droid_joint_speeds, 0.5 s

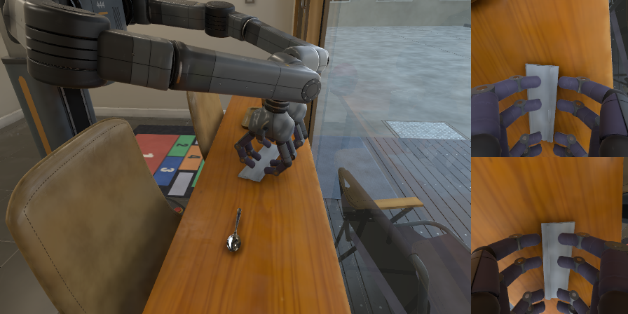R joints 83 51 -98 84 -85 82 51, 595 -212 21, -17 5 -98, -93 31 17, 26, tips 22 -22 156, 22 23 156, -22 23 156, -22 -23 156. L joints 84 4 -101 50 -83 86 27, 638 -87 22, -16 6 -99, 94 -31 -17, 26, tips 22 22 156, 22 -23 156, -22 -23 156, -22 22 156. Torso joints 540. Camera 607 -899 436, -11 87 -49, 99 11 -2

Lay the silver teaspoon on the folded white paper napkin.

[0.01, 0.16, -0.06, 0.42, -0.35, -0.25, 0.32, 0.82, 0.000, 0.000, 0.000, 0.000, 0.000, 0.000, 0.000, 0.000, 0.000, 0.000, 0.000, 0.000, 0.04, 0.32, -0.06, 0.65, -0.24, -0.38, 0.36, 0.83, 0.000, 0.000, 0.000, 0.000, 0.000, 0.000, 0.000, 0.000, 0.000, 0.000, 0.000, 0.000, 0.000]
